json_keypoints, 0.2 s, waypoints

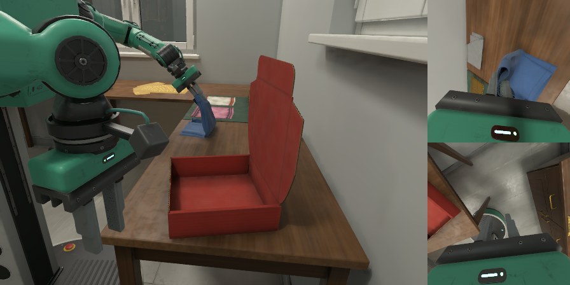R 419 -449 170, 0 0 -100, -34 -94 0, 30. L 500 345 152, 64 -6 -77, -76 8 -64, 7. Base. Camera 554 -714 404, 0 92 -39, 100 1 2
{"right": {"points": [418.8, -448.8, 290.3, 427.9, -425.0, 170.3, 410.8, -472.3, 170.2]}, "left": {"points": [423.1, 353.0, 243.8, 489.5, 346.4, 143.2, 510.0, 344.2, 160.5]}, "base": [0.0, 0.0, 0.000]}

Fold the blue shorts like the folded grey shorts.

{"right": {"points": [418.4, -448.9, 290.4, 427.6, -424.9, 170.5, 410.5, -472.2, 170.3]}, "left": {"points": [447.0, 350.5, 244.8, 513.3, 343.9, 144.0, 534.5, 341.7, 162.0]}, "base": [0.0, -0.2, 0.000]}
